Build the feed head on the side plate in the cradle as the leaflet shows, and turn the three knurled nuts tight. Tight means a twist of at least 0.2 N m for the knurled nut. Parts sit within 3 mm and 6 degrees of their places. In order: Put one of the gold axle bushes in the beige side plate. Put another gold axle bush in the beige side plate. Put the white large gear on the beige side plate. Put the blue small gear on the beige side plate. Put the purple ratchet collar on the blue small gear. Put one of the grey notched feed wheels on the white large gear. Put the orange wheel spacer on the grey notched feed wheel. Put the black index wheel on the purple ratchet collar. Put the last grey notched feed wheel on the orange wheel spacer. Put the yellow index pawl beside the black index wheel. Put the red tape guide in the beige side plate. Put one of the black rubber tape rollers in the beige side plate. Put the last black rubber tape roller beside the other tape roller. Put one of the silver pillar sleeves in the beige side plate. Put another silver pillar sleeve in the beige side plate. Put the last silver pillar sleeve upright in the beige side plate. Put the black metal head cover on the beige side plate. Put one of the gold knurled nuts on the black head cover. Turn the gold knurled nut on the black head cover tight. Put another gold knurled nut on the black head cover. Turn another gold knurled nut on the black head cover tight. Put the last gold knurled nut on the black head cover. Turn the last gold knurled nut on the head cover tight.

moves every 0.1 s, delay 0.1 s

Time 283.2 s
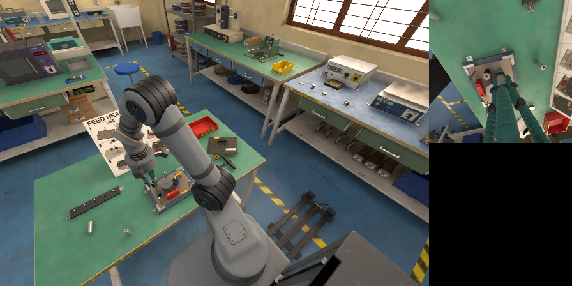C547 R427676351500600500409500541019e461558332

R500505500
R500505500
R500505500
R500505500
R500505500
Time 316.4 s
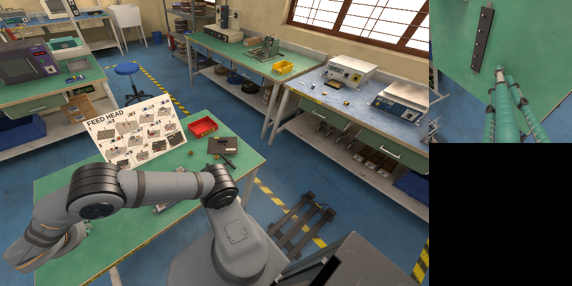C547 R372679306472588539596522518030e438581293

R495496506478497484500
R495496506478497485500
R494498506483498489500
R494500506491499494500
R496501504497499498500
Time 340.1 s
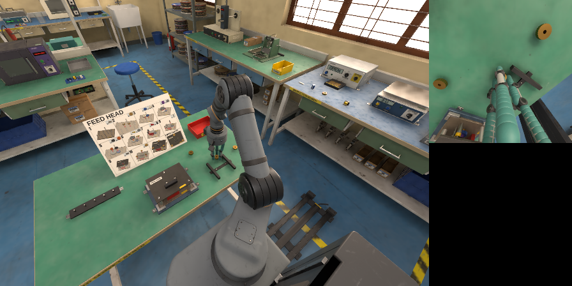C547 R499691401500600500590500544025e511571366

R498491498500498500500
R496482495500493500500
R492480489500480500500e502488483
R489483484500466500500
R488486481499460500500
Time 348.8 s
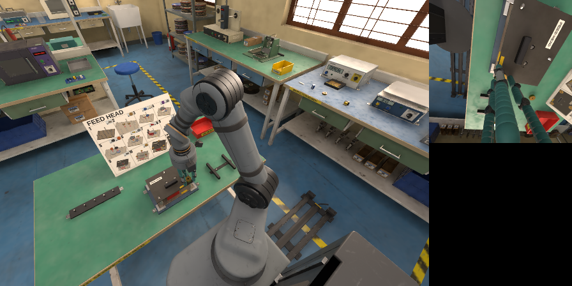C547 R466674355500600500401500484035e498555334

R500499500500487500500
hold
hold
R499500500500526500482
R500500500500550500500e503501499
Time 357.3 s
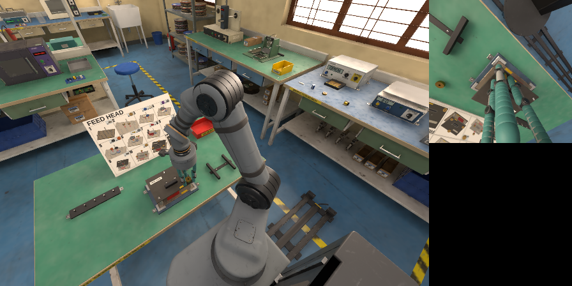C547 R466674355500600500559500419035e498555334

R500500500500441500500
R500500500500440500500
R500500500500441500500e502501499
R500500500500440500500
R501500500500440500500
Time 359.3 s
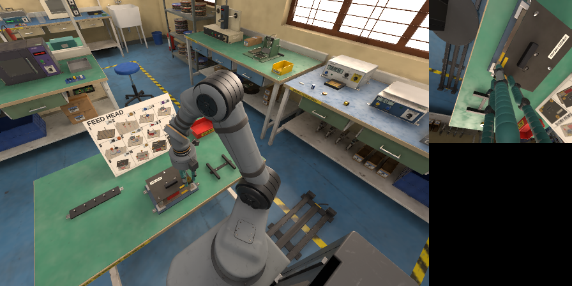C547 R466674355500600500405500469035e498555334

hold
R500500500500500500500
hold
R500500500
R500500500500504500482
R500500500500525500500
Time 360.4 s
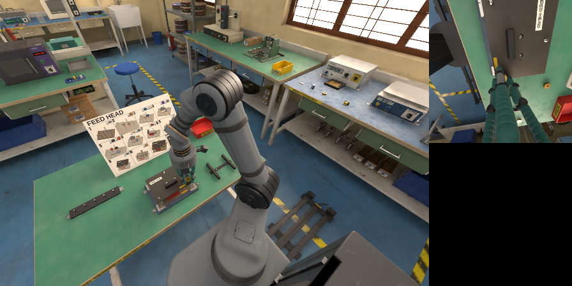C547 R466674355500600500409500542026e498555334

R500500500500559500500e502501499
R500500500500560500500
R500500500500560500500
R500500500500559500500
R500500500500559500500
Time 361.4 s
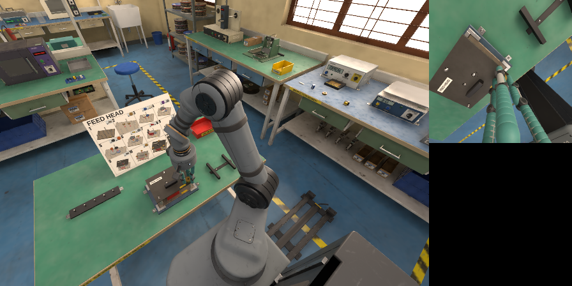C547 R467674355500600500589500545026e498555334

R500500500500560500500
R500500500500559500500
R500500500500559500500
R500500500500559500500
R500500500500560500500
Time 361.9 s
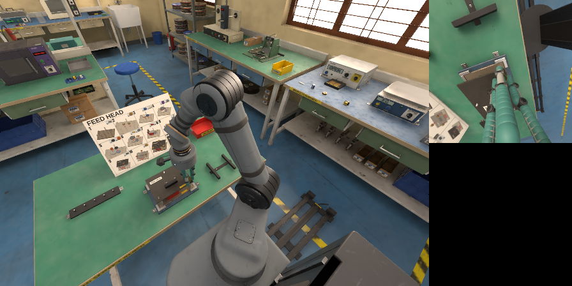C547 R466674355500600500580500440026e498555334

R500500500500559500500e503502499
R500500500500559500500
R500500500500551500514
R500500500500511500509
R500500500500466500500
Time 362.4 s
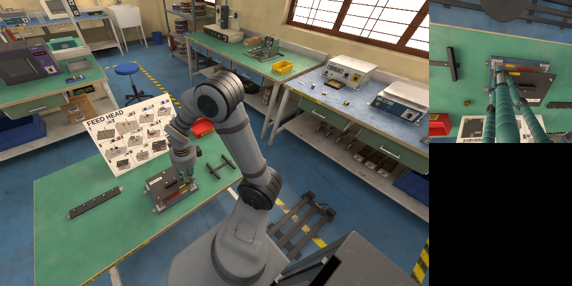C547 R466674355500600500485500401026e499556334

R500500500500444500500
R499500500500440500500
R500500500500440500500
R500500500500440500500
R500500500500441500500
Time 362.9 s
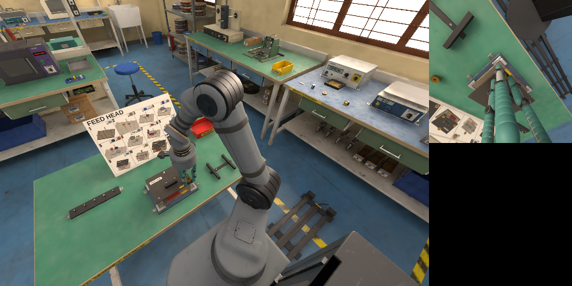C547 R466674355500600500568500427035e498556334

R500500500500440500500
R500500500500440500500
R500500500500441500500
R500500500500440500500
R500500500500441500500
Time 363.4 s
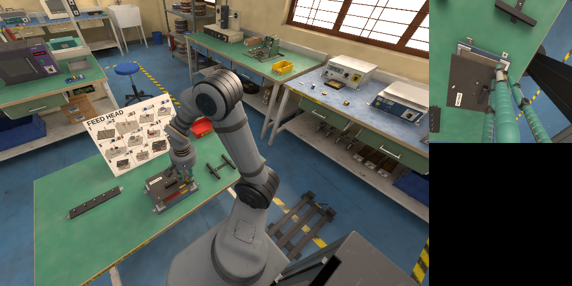C547 R466674355500600500596500529035e498555334

R500500500500440500500e501502500
R500500500500440500500
R501500500500440500500
R500500500500440500500
R500500500500440500500
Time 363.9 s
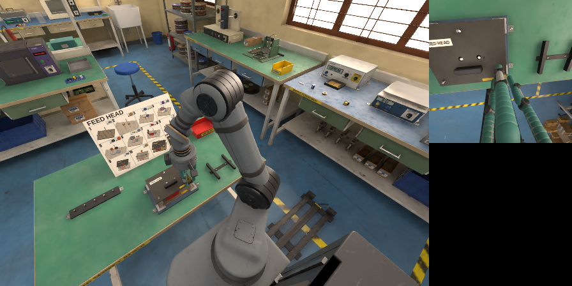C547 R466674355500600500516500599035e498555334

R500500500500440500500
R500500500500440499500
R500500500500441499500
R500500500500441500500
R500500500500441500500
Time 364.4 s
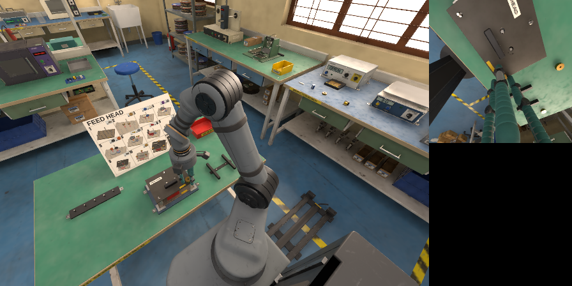C547 R466674355500600500418500558035e498555334

R500500500500441500500e502502499
R500500500500444500500
R500500500500465500500
R500500501500488500500
hold
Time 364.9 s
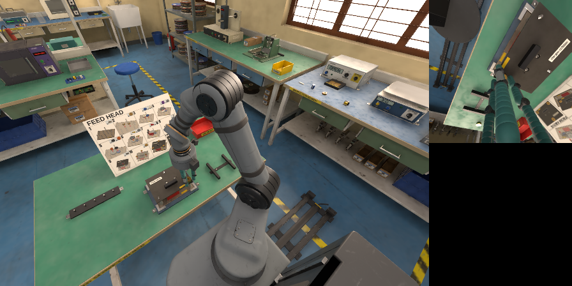C547 R466674355500600500406500466035e498555334

R500500500
R500500500500504500482
R500500500500525500500
R500500500500547500500
R500500500501558500500
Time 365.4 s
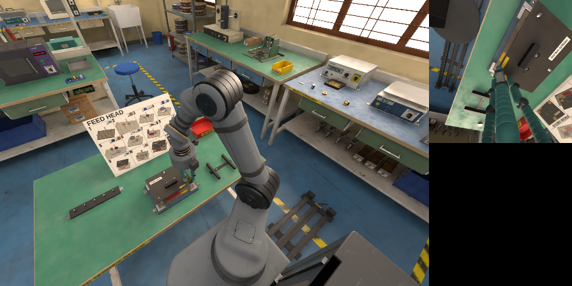C547 R466674355500600500402500479028e498555334

R500500500500559500500
R500500500500559500500
R500500500500560500500
R500500500500560500500e503502499
R500500500500559500500
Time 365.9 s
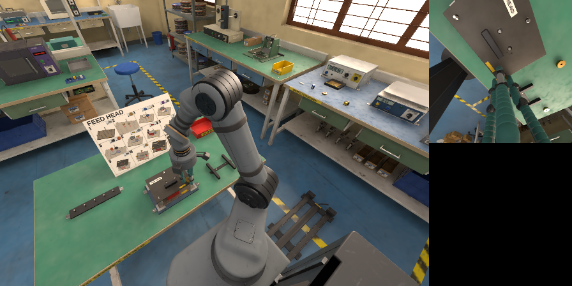C547 R466674355500600500437500578026e498555334

R500500500500560501500
R500500500500560501500
R500500500500559500500
R500500500500560500500
R500500500500559500500
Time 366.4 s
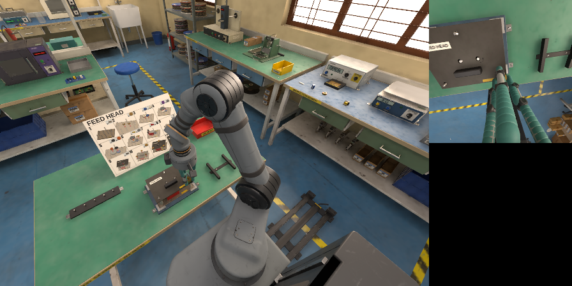C547 R466674355500600500532500595026e498555334

R500500500500560500500
R500500500500560500500
R500500500500559500500
R500500500500560500500e503501499
R500500500500560500500
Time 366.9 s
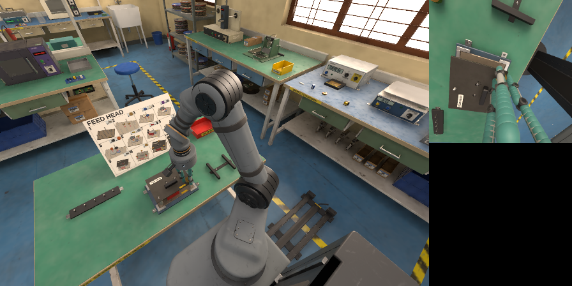C547 R466674355500600500600500503026e498555334

R500500500500560500500
R500500500500560500500
R500500500500560500500
R500500500500559500500
R500500500500560500500e502502499
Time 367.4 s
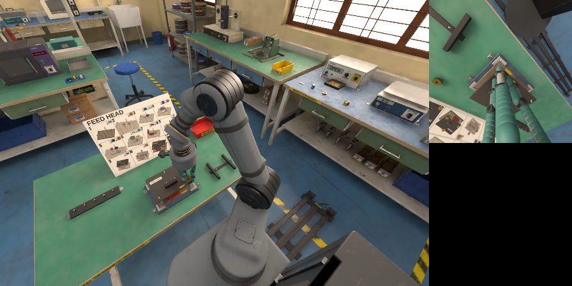C547 R466674355500600500546500411026e498555334

R500500500500552500514
R500500500500510500509
R500500500500466499500
R500501500500444499500
R500501499500439500500
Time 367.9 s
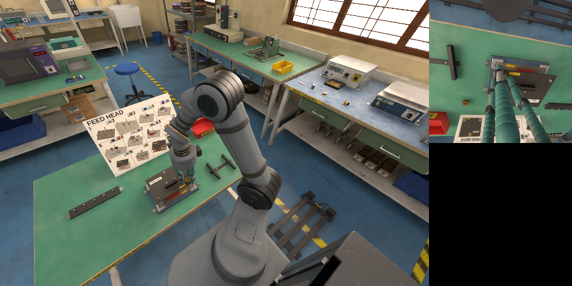C547 R466674355500600500507500400035e498556334

R501501499500440500500
R502501499500440499500
R501501500500441499500
R500501500500441499500
R501501500500440499500
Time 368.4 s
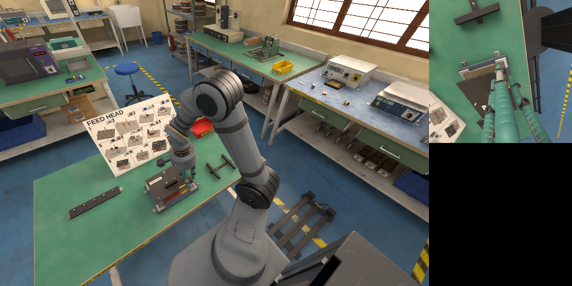C547 R466674355499600500593501462035e498555334

R500501499499440499500
R500501499499440499500
R501501499500440499500
R501501498500440500500e502501499
R501501498500445500500
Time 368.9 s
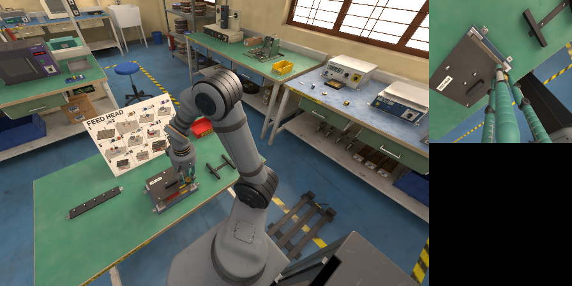C547 R466674355500600501574500568035e498555334

R501501500500465500500
R501501500500487499500
hold
hold
R501501500500524500482
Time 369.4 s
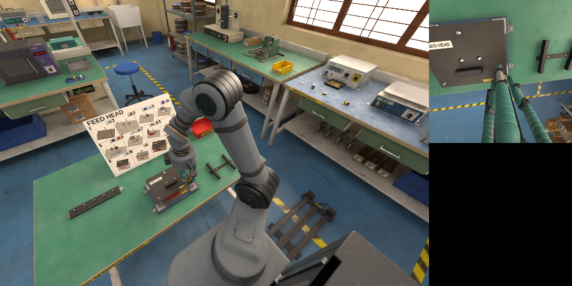C547 R466674355500600500529500596035e498555334

R501501500500548500500
R500501501500557500500
R499501502500555500500
R499501501500541500500e503502499
R499501501500528500500
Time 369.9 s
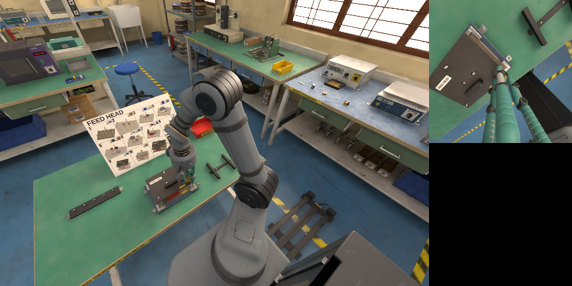C547 R466674355500600500586500550027e498555334

R499501501500521500500
R500500500500493500500
hold
hold
hold
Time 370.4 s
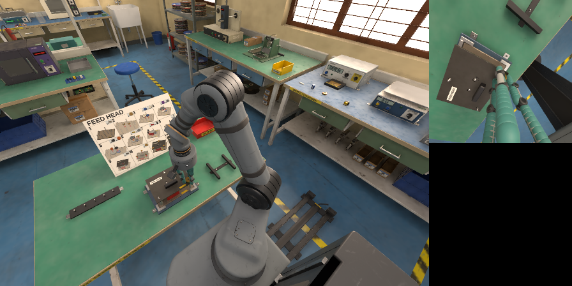C547 R467674355500600500593500536025e499556334

hold
R500500500500499500515
R500500500500499500513
hold
hold
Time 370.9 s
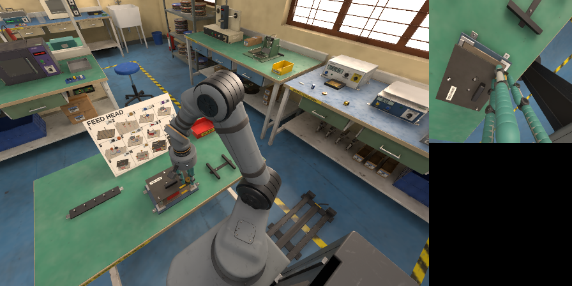C547 R466674355500600500593500537036e498556334

hold
hold
R501496501
R503487503500499500500
R509481509500495500500
R518483520500489500500
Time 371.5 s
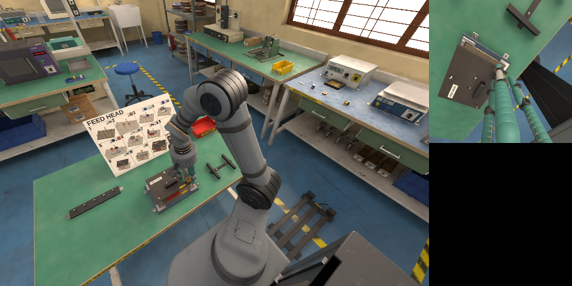C547 R468671356500600500592500538038e500554333

R525489528500484500504
R528496532500481499500
R530502532500481499500
R530504532500482500500
R530504532500481500500
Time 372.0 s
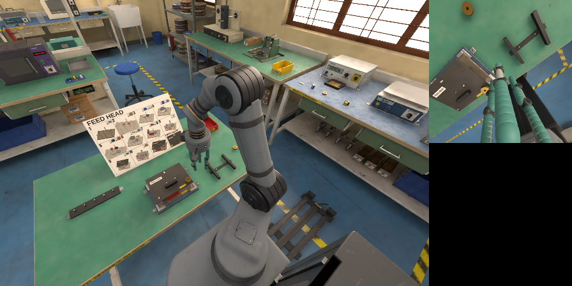C547 R482667371500600499576501565042e509554337

R529504532501481499500
R528504533501481499500
R529504533501481500503
R530505532501482500500
R531506532501482500500
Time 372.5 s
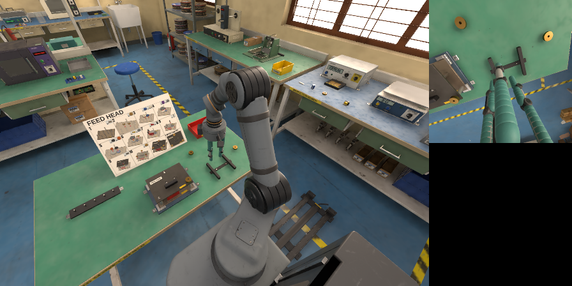C547 R498670389500600499549501587045e516558347

R529506532501481500500
R529505532501481500497
R530505532501481499500
R529505532501482499500
R528505532501482500500
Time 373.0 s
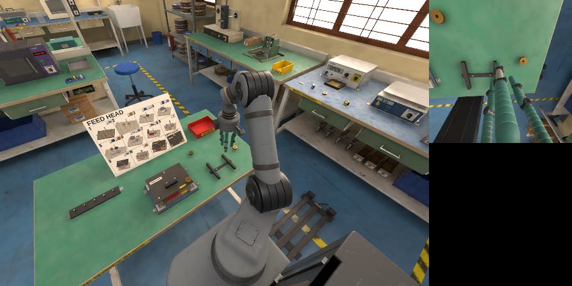C547 R513672406500600499516501599042e523565358

R528506532501481500500
R526508529501484500500
R518509521501490500500
R510507513501495499505
R504503505
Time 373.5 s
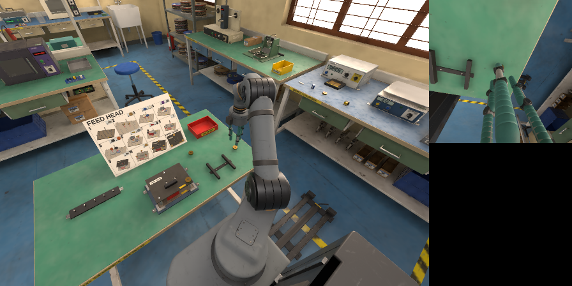C547 R526676420499600499489501599042e530574368

R501501501
R500500500501500500496
R500500500
hold
hold
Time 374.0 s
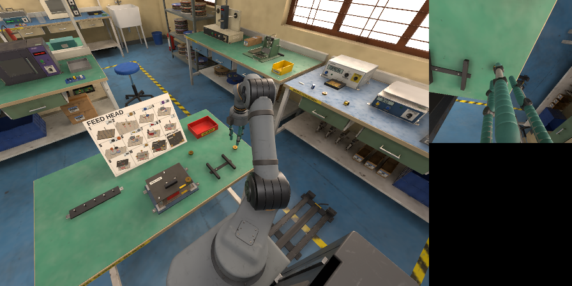C547 R527677421500600500488500599044e530575369

R498508497
R498517494
R498525495e502512503
R499527498
R501522500
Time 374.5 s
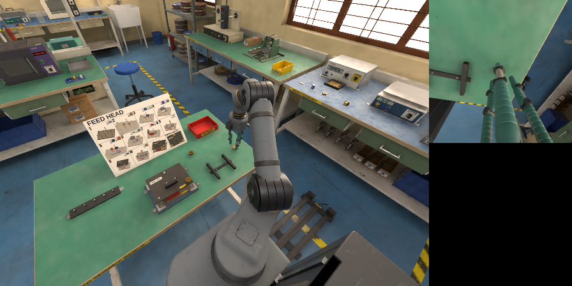C547 R526685419500600500488500599044e530578370

R500515500
R500507500
hold
hold
R499500500500500500474
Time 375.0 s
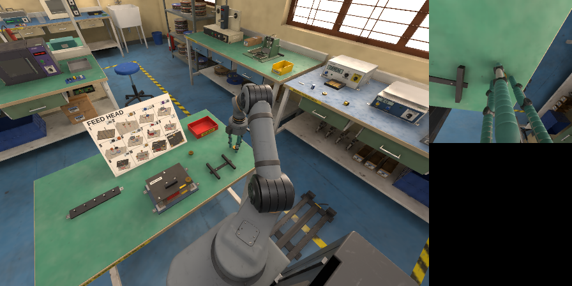C547 R526691419500600500489500599044e530582372

hold
hold
hold
hold
hold
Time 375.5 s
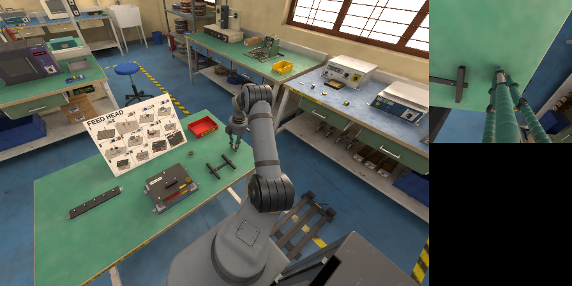C547 R526691419500600500489500599027e530582372

hold
hold
hold
hold
R499490499
R497480497500499500500
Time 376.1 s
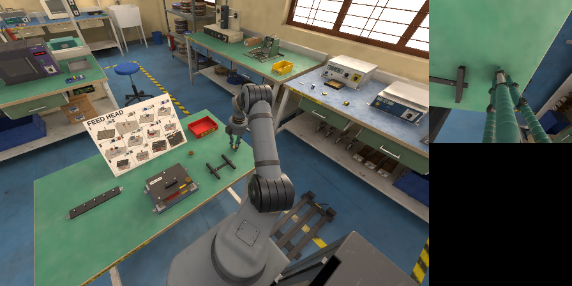C547 R526691419500600500489500599026e530582372

R489472489500492500500
R479470480499483500500
R471474472499478500500
R466481467499475500500
R464486464499474500500
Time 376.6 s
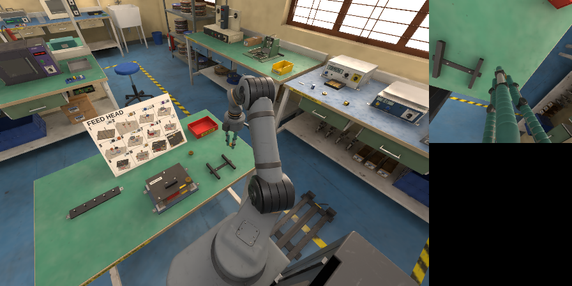C547 R518677412500600501468499595026e527571363

R463489463499473500500
R463493464499474500500
R462495464499474500500
R462495463499473500500
R462495463499474500500
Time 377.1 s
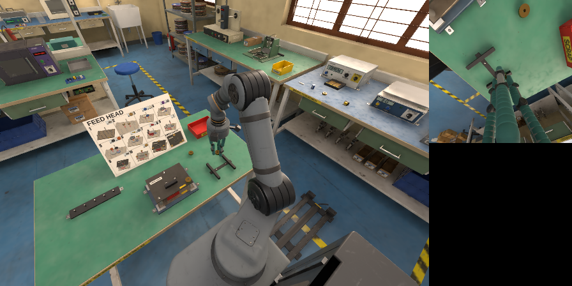C547 R498672392500600501427500568026e517561350

R462495463499474500500
R462495464499474500500e483496482
R463495465499474500500e485497482
R463495464499474501500
R463495464499474501500
